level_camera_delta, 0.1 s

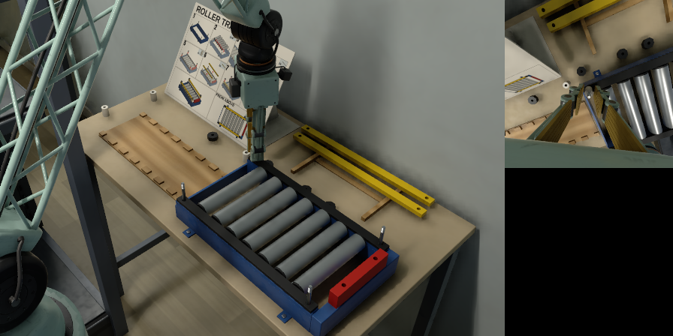R 11 890 1114, 0 100 0, 22 0 -98, 28. Camera 990, 0 65 76, 100 0 0

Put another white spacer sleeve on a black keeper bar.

R500483499500500500508
